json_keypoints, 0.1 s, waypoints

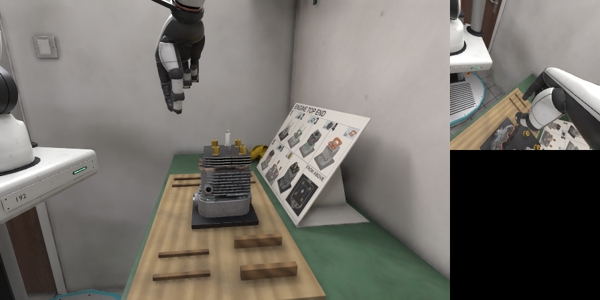R 455 143 1094, 1 0 -100, -59 81 -1, 22, tips 21 36 177, 21 97 179, 9 62 106, -14 57 94, -30 55 85. Base. Camera 686 -410 1144, -18 94 -28, 98 18 -1
{"arm": {"points": [454.1, 142.9, 1213.9, 467.5, 125.8, 1094.0, 442.8, 159.7, 1093.7], "thumb": [20.9, 36.1, 176.7], "index": [21.1, 96.8, 178.6], "middle": [8.8, 61.7, 105.6], "ring": [-13.6, 57.1, 93.6], "little": [-29.8, 55.1, 84.6]}, "base": [0.0, 0.0, 0.000]}

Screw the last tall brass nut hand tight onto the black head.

{"done": true}
